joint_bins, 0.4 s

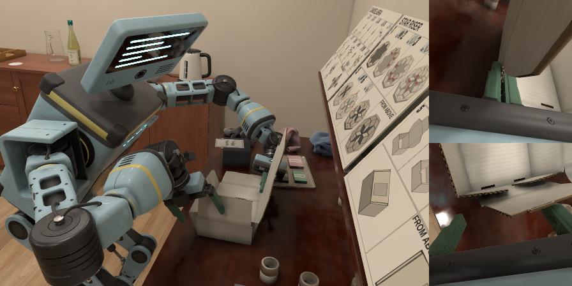R joints 129 55 -86 142 72 -78 -3, 431 -154 106, 41 23 -88, 91 -1 42, 110. L joints 131 37 -123 80 5 50 -97, 583 87 58, -7 -93 -37, -98 0 19, 3. Torso joints 282. Base. Camera 609 -874 669, -18 88 -43, 98 22 4

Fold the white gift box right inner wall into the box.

141 97 118 125 122 106 157 254 130 138 133 145 122 111 113 0 124 128 128 128
